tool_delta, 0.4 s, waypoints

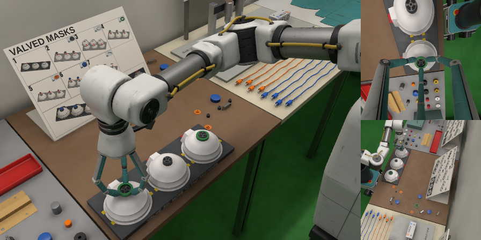R -132 639 469, 0 100 0, 9 0 -100, 31, tips 0 -21 199, 19 12 199, -20 12 199. Base. Camera 719, 0 67 74, 100 0 0

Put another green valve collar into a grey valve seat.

R500500508500500500485t500509497i489493496m510492497 B500500500
